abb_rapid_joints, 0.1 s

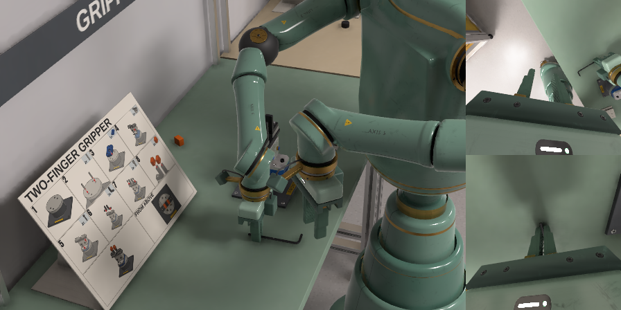R joints 83 -3 -116 66 -111 74 -90, 459 34 862, 1 -1 -100, -63 -78 0, 4. L joints 113 58 -109 110 129 -100 81, 440 290 1094, 1 0 -100, 1 -100 0, 34. Torso joints 398. Base. Camera 855 1140 1923, -25 -78 -58, -94 34 -6
T_ROB_R: MoveAbsJ [83.1,-3.4,-116.1,65.6,-111.4,73.8,-89.8], vmax, fine, tool0;
T_ROB_R: g_MoveTo 4.2;
T_ROB_L: MoveAbsJ [113.2,57.9,-109.2,109.8,128.7,-100.1,81.2], vmax, fine, tool0;
T_ROB_L: g_MoveTo 34.5;
Set_torso [397.6];
Set_base [0.0,0.0,0.0];

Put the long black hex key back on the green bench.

T_ROB_R: MoveAbsJ [83.1,-3.3,-116.2,65.7,-111.5,73.7,-89.7], vmax, fine, tool0;
T_ROB_R: g_MoveTo 22.2;
Set_base [0.0,-0.1,0.0];
